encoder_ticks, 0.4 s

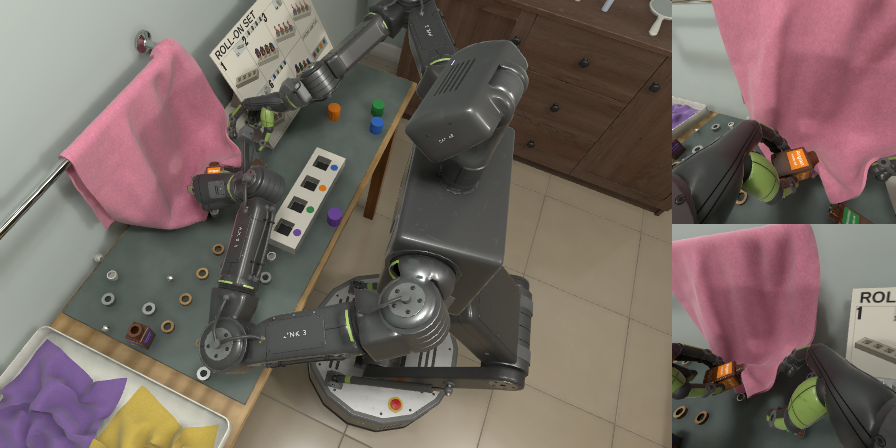R joints 99 69 -112 129 -144 40 -63, 473 -167 951, 20 63 -75, 96 -27 3, 57, tips 15 11 124, 23 83 126, 7 83 125, -10 40 66, -21 39 60. L joints 65 21 -73 114 24 -89 119, 504 -40 941, 26 -54 -80, -90 -44 0, 32, tips 15 -22 124, 23 -68 125, 6 -70 125, -10 -43 56, -22 -42 51. Torso joints 379. Base. Camera 141 491 1836, 7 -49 -87, -97 -25 6
3179,2834,771,3520,411,2498,1336,57,15,11,124,23,83,126,7,83,125,-10,40,66,-21,39,60,2789,2282,1221,3343,2316,1037,3400,32,15,-22,124,23,-68,125,6,-70,125,-10,-43,56,-22,-42,51,379,0,0,2048

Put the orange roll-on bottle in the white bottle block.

3094,2742,824,3505,298,2565,1504,58,15,11,124,23,84,126,7,84,125,-10,40,66,-21,39,60,2789,2281,1221,3342,2316,1036,3401,17,20,-56,112,21,-49,119,5,-53,119,-10,-43,56,-22,-42,51,379,0,0,2048
